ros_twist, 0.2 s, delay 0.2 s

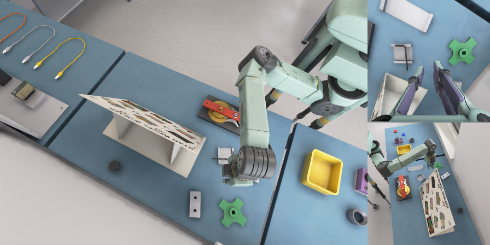R 710 -165 113, -1 0 -100, 82 57 -1, 22. Base. Camera 882 -254 776, -34 -22 -92, -58 82 2

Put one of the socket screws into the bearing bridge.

twist: {linear: {x: 0.165, y: -0.003, z: -0.032}, angular: {x: 0.01, y: 0.00, z: -0.04}}
gripper: {position: 0.022}
cmd_vel: {linear: {x: 0.000, y: 0.000}, angular: {z: 0.00}}
